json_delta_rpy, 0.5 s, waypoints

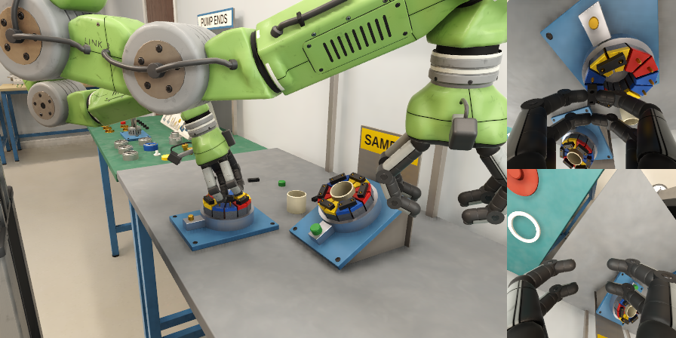R 391 -464 1082, 11 8 -99, -64 77 -1, 40, tips 18 -28 131, 18 28 131, -18 27 130, -18 -27 130. L 335 -42 964, 32 -20 -93, 52 86 0, 8, tips 19 12 131, 18 -12 130, -18 -6 130, -18 6 130. Base. Camera 13 -710 1263, 46 83 -31, 87 -49 -1

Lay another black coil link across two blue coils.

{"right": {"position": {"x": -0.1, "y": 0.1, "z": 0.1}, "thumb": {"thumb_x": 0.0, "thumb_y": -0.4, "thumb_z": 0.0}, "index": {"index_x": 0.0, "index_y": 0.4, "index_z": 0.0}, "middle": {"middle_x": 0.0, "middle_y": 0.3, "middle_z": 0.1}, "ring": {"ring_x": 0.0, "ring_y": -0.3, "ring_z": 0.1}}, "left": {"position": {"x": 0.3, "y": 1.5, "z": -2.4}, "rotation": {"roll": 0.0, "pitch": 0.1, "yaw": 1.3}, "grip": 0.00, "thumb": {"thumb_x": 0.0, "thumb_y": -2.4, "thumb_z": -1.6}, "index": {"index_x": 0.0, "index_y": 3.3, "index_z": -1.5}, "middle": {"middle_x": 0.0, "middle_y": 2.4, "middle_z": -1.2}, "ring": {"ring_x": 0.0, "ring_y": -2.4, "ring_z": -1.2}}}
